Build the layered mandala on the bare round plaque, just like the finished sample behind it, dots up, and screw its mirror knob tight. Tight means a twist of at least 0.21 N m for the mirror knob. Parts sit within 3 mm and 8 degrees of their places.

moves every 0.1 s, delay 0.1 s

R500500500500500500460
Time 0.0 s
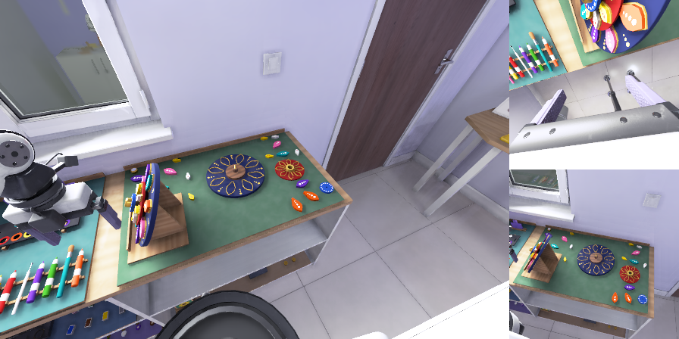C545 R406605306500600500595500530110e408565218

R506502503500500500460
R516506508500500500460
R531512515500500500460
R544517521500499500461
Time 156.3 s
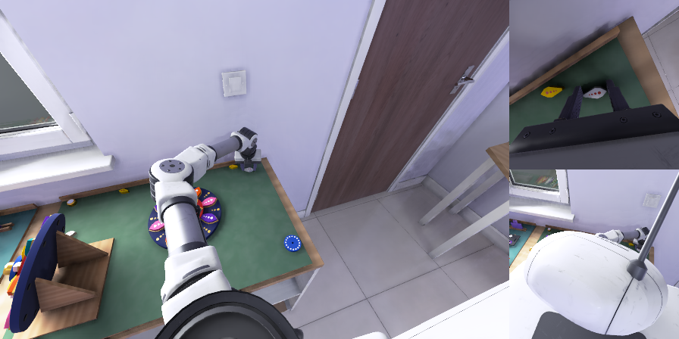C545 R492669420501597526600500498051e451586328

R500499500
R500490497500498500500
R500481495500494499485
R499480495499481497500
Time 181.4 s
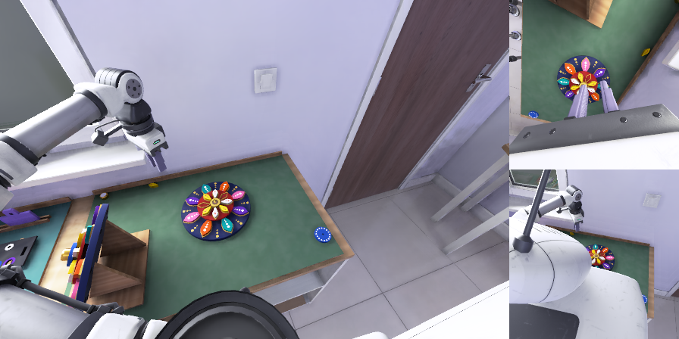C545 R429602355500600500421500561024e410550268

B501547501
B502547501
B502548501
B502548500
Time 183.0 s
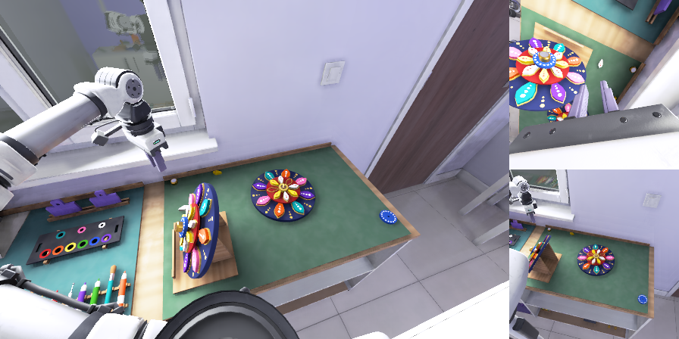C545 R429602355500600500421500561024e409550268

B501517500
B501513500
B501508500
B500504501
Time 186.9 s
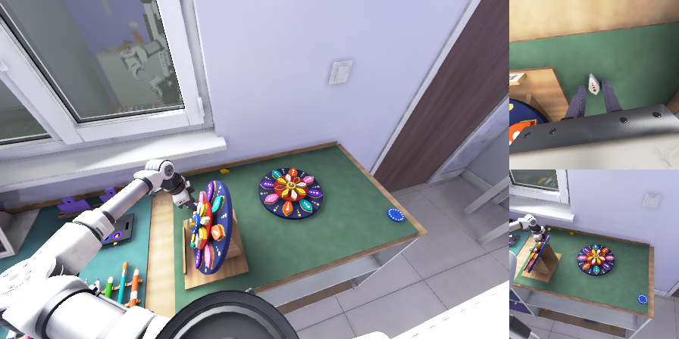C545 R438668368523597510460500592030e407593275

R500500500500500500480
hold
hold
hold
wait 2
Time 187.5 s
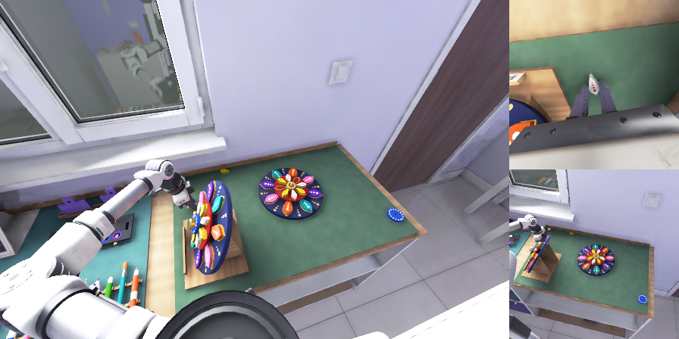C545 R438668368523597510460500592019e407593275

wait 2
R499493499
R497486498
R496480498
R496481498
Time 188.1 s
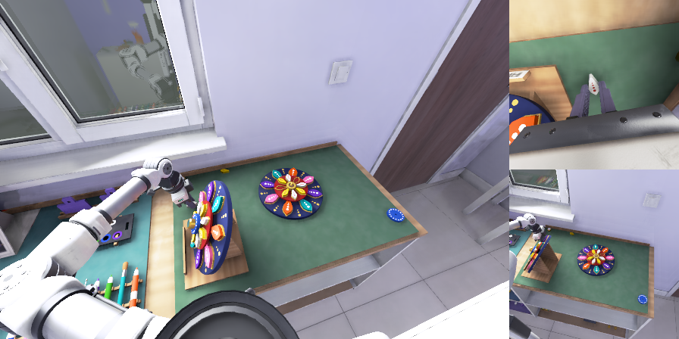C545 R438664367523597510460500592019e406592274

R497487499
hold
hold
R500500500
hold
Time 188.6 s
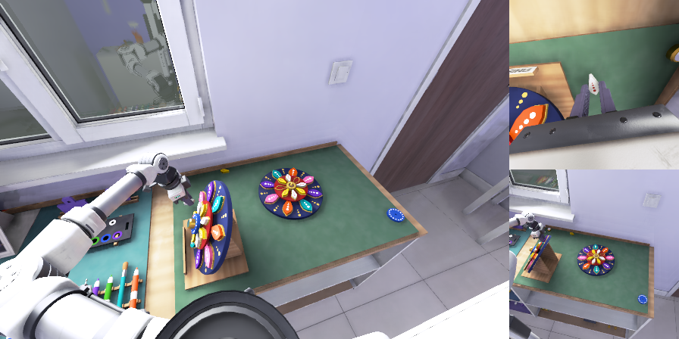C545 R437660367523597510460500592019e406589273

Re500496502
Re499485502
Re499476504
Re500470507
hold
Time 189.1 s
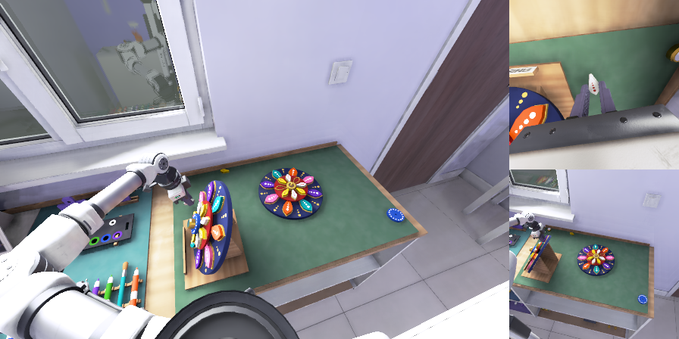C545 R437660367522597510460500592019e405584274

hold
hold
hold
R498487502500498500500
R499476507500495500500
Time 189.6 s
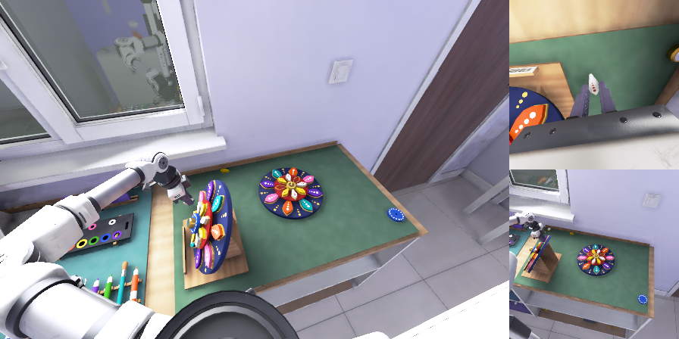C545 R437659367523597510460500592019e406579275

R511474524500483500500
R528483542500470500500
R541491552500457500500
R546497549500450500500
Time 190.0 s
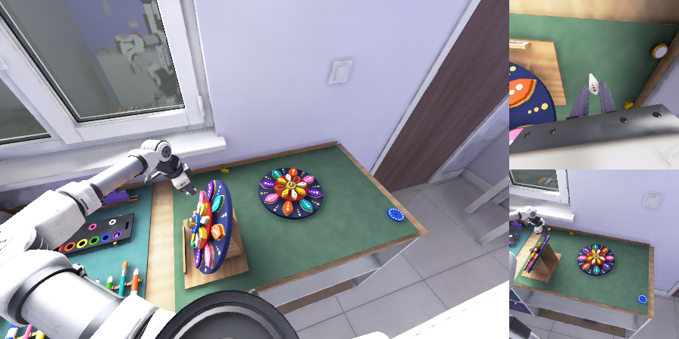C545 R441651375520597514441500581019e408574282

R547499537501448500500
R548500525501450500500
R549500514501451500500
R549500507501450500500
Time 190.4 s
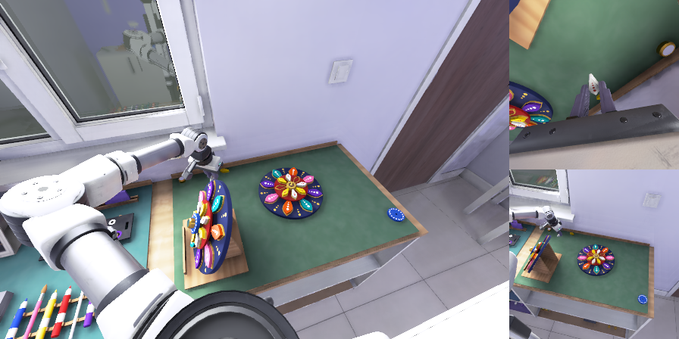C545 R459650391506597523403500525019e418566299

R549500501500449500500
R551500497500447499500
R553500495500446499500
R555500493500445500500
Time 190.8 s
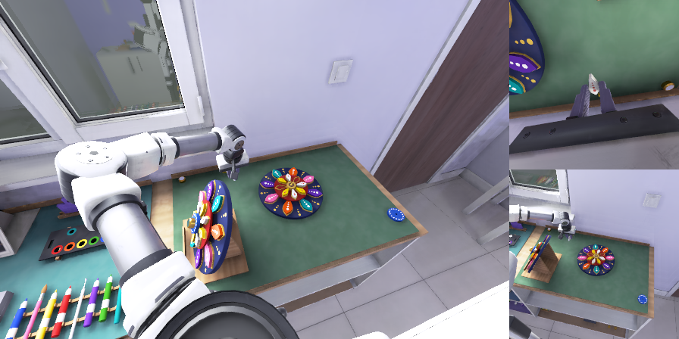C545 R479650392489597522410500457019e431561313

R559500491500445500500
R563500490500446500500
R566501489500450499500
R567501490500455499500
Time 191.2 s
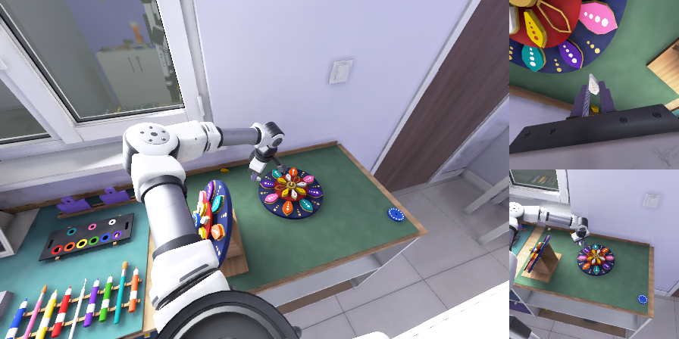C545 R502650388477597509463500407019e451562327

R556505492500467500500
R539510495500481500500
R519512497500492500500
R507508499
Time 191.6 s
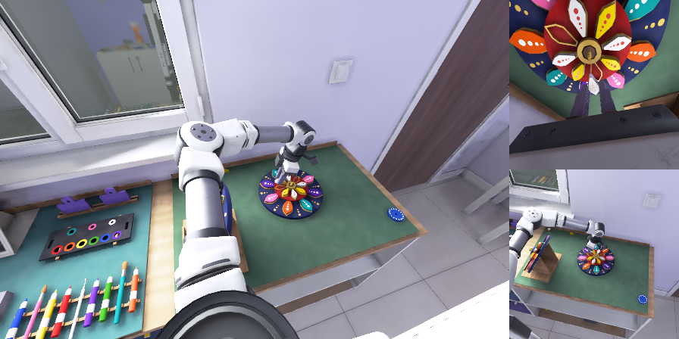C545 R523652385475597498509500400019e469567335

R501504500
hold
hold
hold
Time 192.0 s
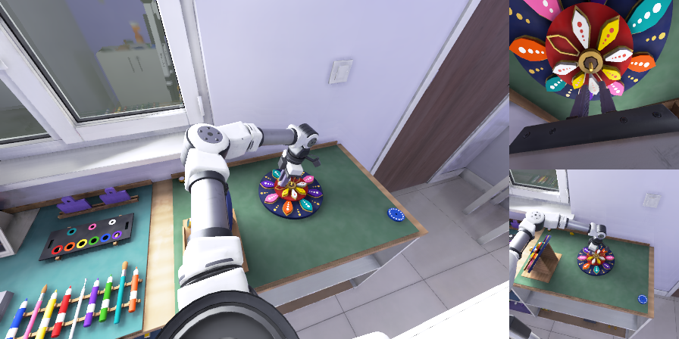C545 R525654385475597497511500401019e471568336

hold
R497502497
R493504495499500500500
R494506496
R497507499
R500507500
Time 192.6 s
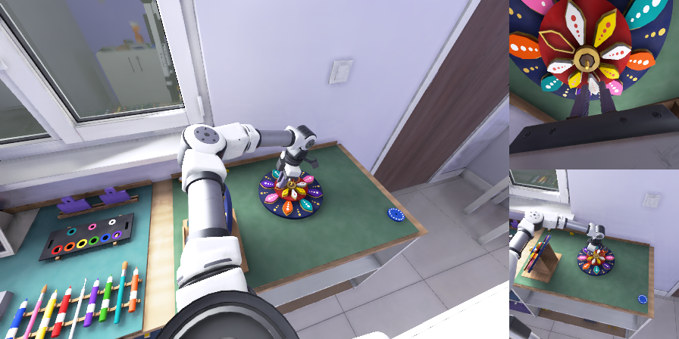C545 R524656383475597496511499401019e469568335

R500506500
R499504500
R499503500
hold
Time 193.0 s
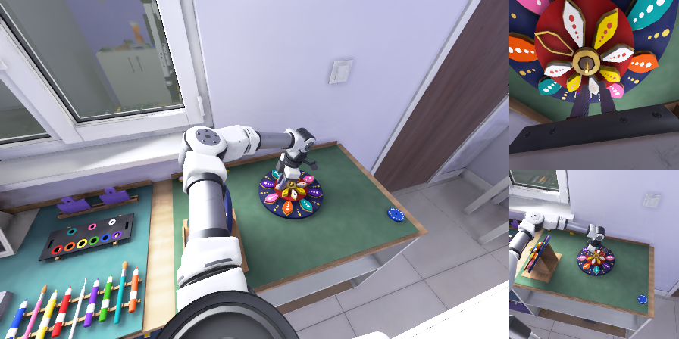C545 R524658383475597496511499401019e470570336

hold
R500500500
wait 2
R500500500500500500515
R500500500500500500505
hold
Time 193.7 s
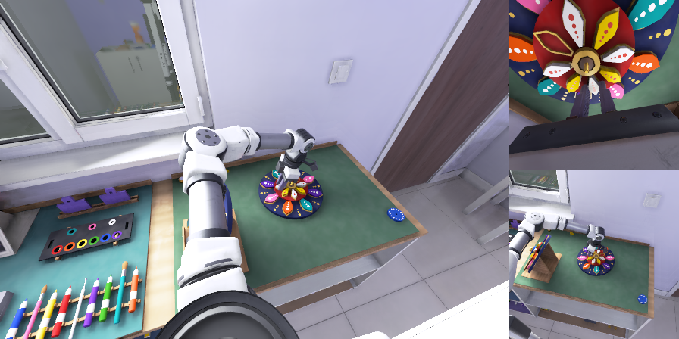C545 R523658383475597496511499401019e470570335

hold
hold
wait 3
R503489501500501500500
R505478502501505500530
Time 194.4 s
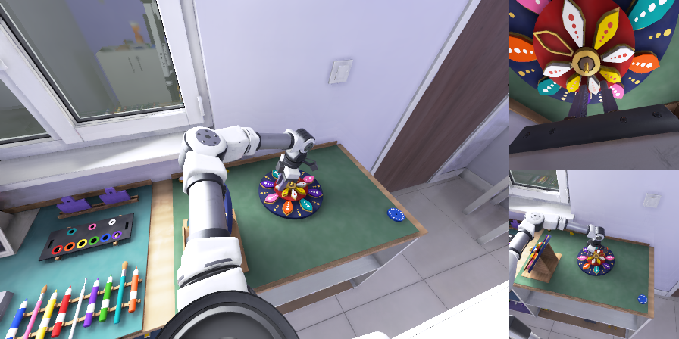C545 R523658383475597496511499401024e470570335

R503468506504518500500
R498466510507532501500
R493466514508541502500
R490469515509543503500
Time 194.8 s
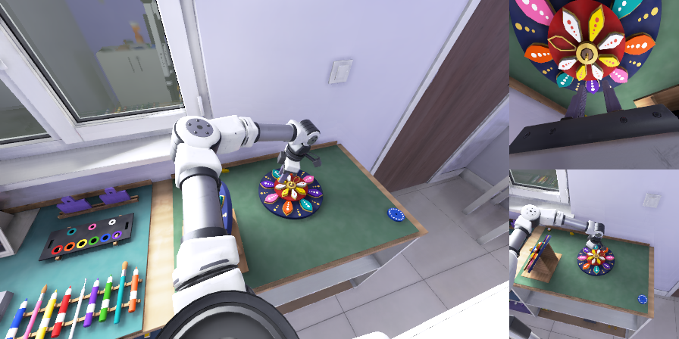C545 R524646386475596510481505402037e467563334

R487473515509544504500
R485477515509544506500
R483480515509543508500
R483482515509543509500
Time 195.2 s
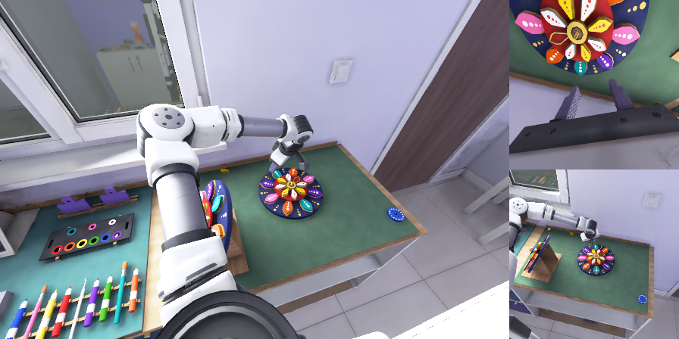C545 R519636392483592534428513431054e457553328

R482485514509543510500e465499481
R481487513509543511500e463505480
R481490512509542512500
R481491512510542513500
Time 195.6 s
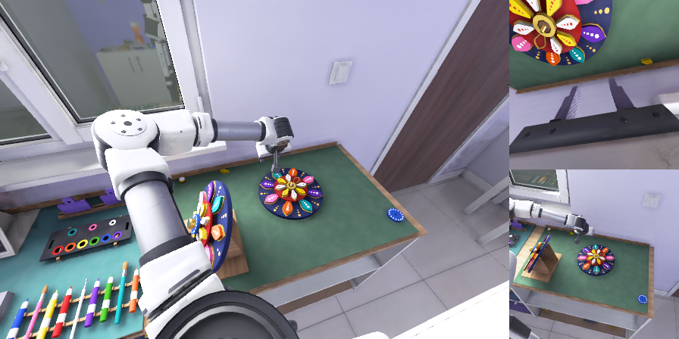C545 R512630398497586552401506485054e444552320

R481493511510541515500e474499478
R479495510510541516500e473507479
R480497510509540517500e478504481
R479499509510540518500e484497483
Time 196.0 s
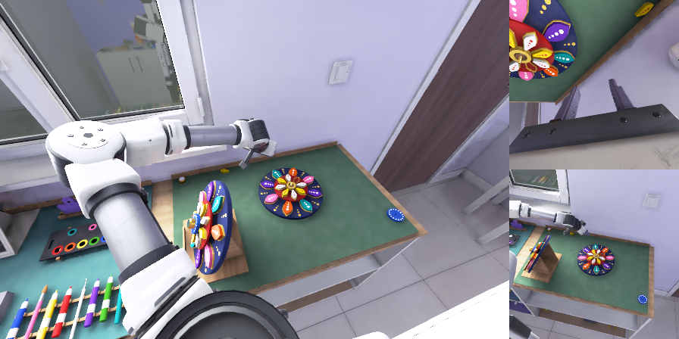C545 R504628402513579560410484540054e433552312

R480501509510539520500e487497485
R479502508510539521500e486506487
R478505507510538522500
R478507506510537523500
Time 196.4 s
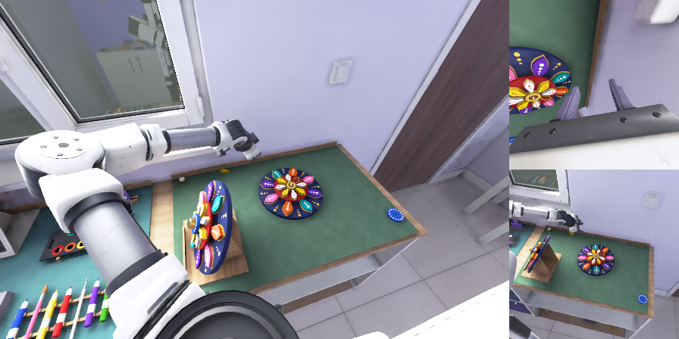C545 R496628406525576560450457575054e427552306

R479509505510536524500
R479512505510536525500
R479515504511535527500
R479517504511534528500
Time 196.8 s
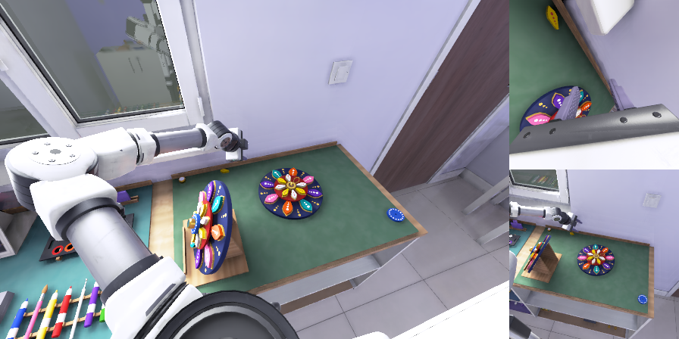C545 R488632408530576557507439579054e425554304

R479518503511533529500
R479520503510532530500
R479522502510531531500
R479523502510530532500
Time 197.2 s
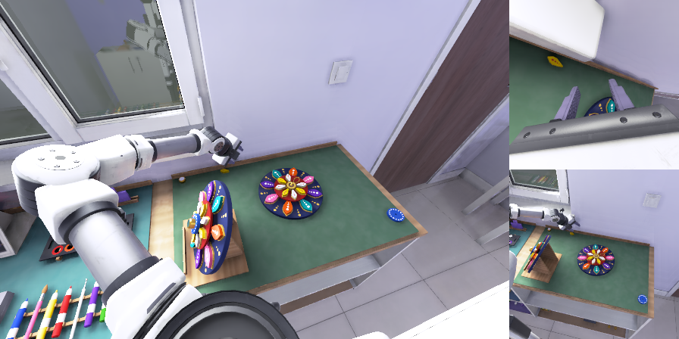C545 R479640409525579557562442553054e424557304

R478525502511529532500
R478526502511528533500
R477528502510526533500
R479528502509523531500
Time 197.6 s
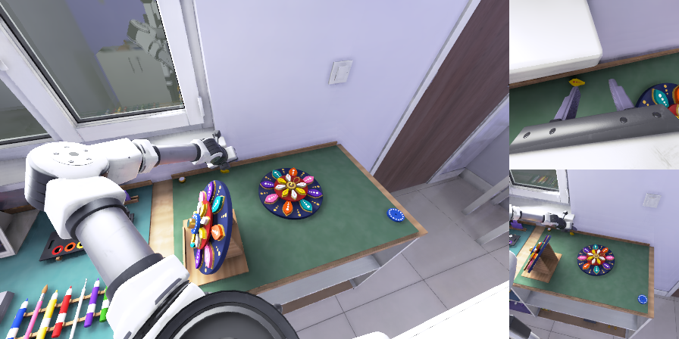C545 R471650410513578561595473513054e425557306

R482526503507515522500
R487522505504508512500
R493514505502503505500
R498507504
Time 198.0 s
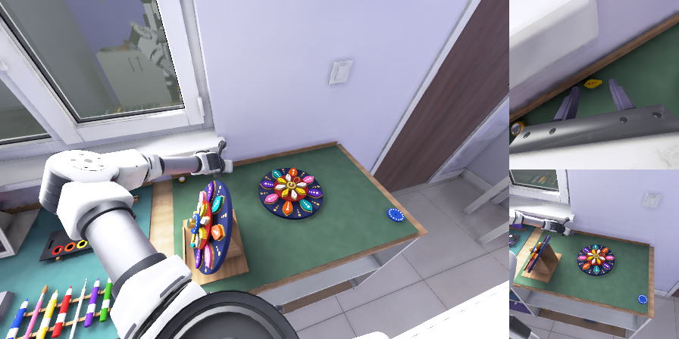C545 R464660411506575566600499493054e425563308

R501502502500500500500
hold
hold
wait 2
R499503501500497500495
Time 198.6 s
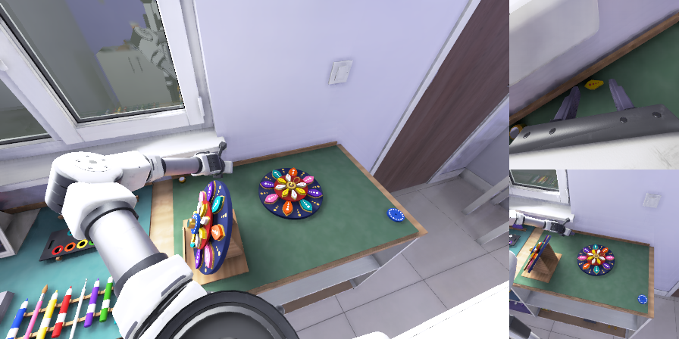C545 R464661412505575566600500492054e426564308

R498507502500495500500
R498511505
R499512508500499500505
R500511509
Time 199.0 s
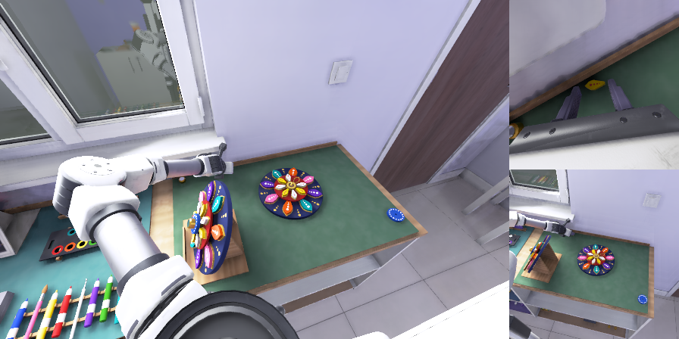C545 R464664413503575566600500497049e426567309

R501510509
R501507507
R500505504
R499502502
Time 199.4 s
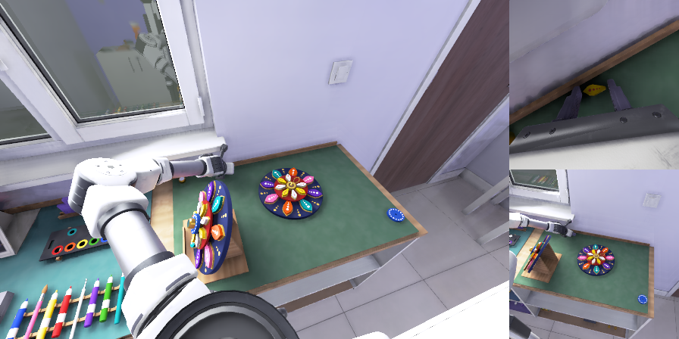C545 R464667417503575566600500496049e428571312

hold
hold
R500500500500500500487
hold
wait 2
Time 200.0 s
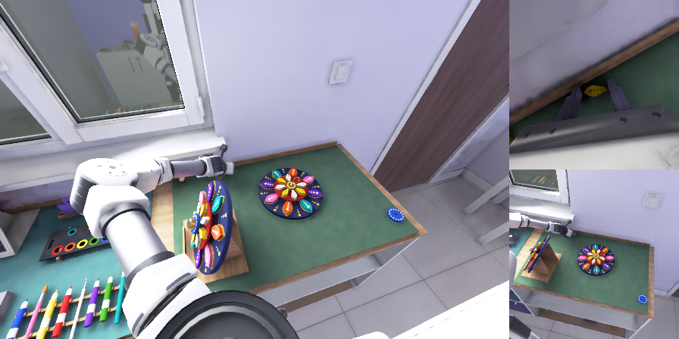C545 R464668417503575566600500497049e428571312

hold
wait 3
R500492492
R498483484
R489471476
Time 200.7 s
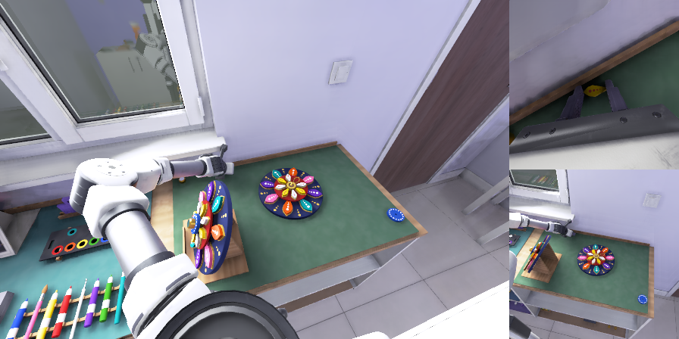C545 R464667416503575566600500496041e428571312

R478468474
R459475478
R445488483e482484470
R444497474e478493464
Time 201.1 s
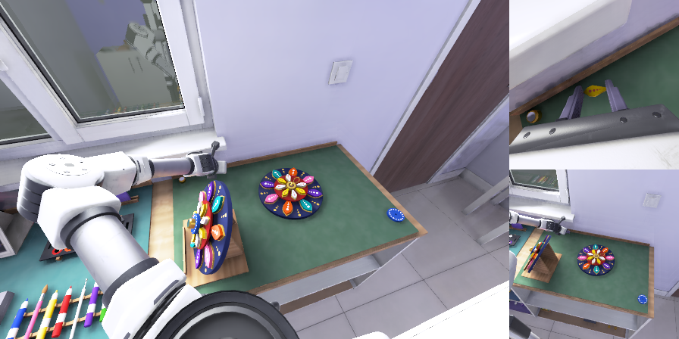C545 R456656407502575566600500497041e421560302

R454500459
R468500444500500501500
R478504441
R486517455
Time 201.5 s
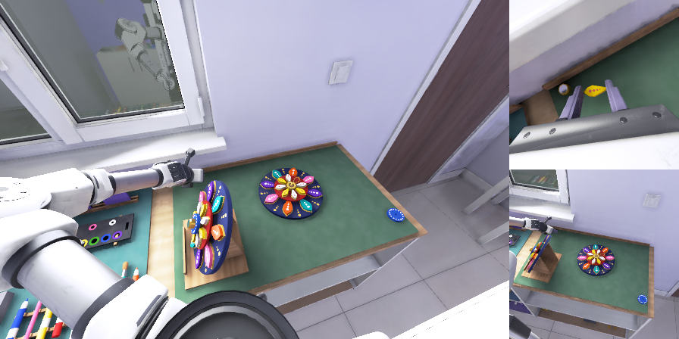C545 R437655392502575566600500497041e412557285

R489529476
R494531497
R498524509
R500515510
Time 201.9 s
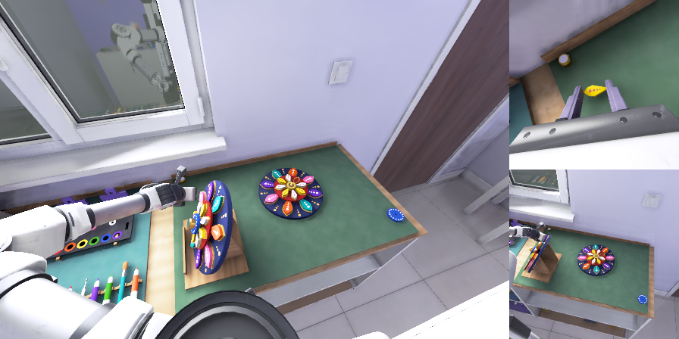C545 R432663380502575566600500497041e406565273

R500508505500499500514
R499503501500499500510
R500501500
hold
